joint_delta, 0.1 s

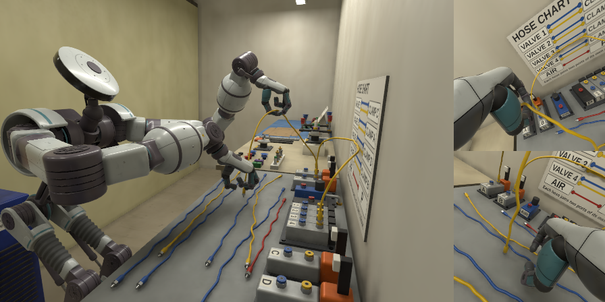R joints 127 32 -87 108 61 -69 72, 766 73 55, -3 18 -98, 98 22 1, 13, tips 24 34 133, 26 82 136, 9 54 93. L joints 118 36 -39 93 47 -104 35, 867 252 324, 14 1 -99, -99 -7 -14, 0, tips 23 -50 134, 29 -64 136, 9 -56 78. Torso joints 280. Base. Camera 1027 -892 433, -30 93 -22, 95 32 1

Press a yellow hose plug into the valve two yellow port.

R475488508503466500594499t500500499i500500500m500500500 L500500500501500500500500t502493496i501507496m500500500 B500500500
